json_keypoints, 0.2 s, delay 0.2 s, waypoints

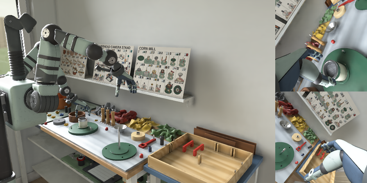R 369 -425 372, 0 0 -100, 100 0 0, 81, tips 13 -10 103, 18 89 104, 3 89 105, -11 90 102. L 451 73 116, 0 0 -100, -91 41 0, 70, tips 13 2 105, 20 -81 105, 5 -81 105, -8 -34 56. Base. Camera -376 -1211 657, 70 66 -25, 68 -73 -1
{"right": {"points": [369.1, -425.0, 492.0, 318.5, -424.7, 372.1, 419.1, -424.7, 371.8], "thumb": [12.5, -10.3, 103.3], "index": [17.8, 89.0, 104.3], "middle": [3.3, 89.5, 105.3], "ring": [-10.6, 89.9, 102.2]}, "left": {"points": [450.4, 73.0, 236.4, 409.6, 91.9, 116.4, 491.8, 54.7, 116.5], "thumb": [12.9, 2.2, 104.5], "index": [19.7, -80.6, 105.4], "middle": [5.1, -80.5, 105.0], "ring": [-8.3, -33.5, 55.5]}, "base": [0.0, 0.0, 0.000]}

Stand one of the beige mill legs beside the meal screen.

{"right": {"points": [368.3, -425.2, 492.0, 317.9, -425.1, 372.1, 418.5, -425.1, 372.0]}, "left": {"points": [492.2, 73.5, 285.9, 453.1, 91.6, 165.9, 531.8, 56.0, 166.0], "thumb": [12.9, -1.8, 104.5], "index": [19.6, -78.2, 105.4], "middle": [5.1, -77.8, 105.0], "ring": [-8.3, -33.6, 55.6]}, "base": [0.1, 0.3, 0.000]}
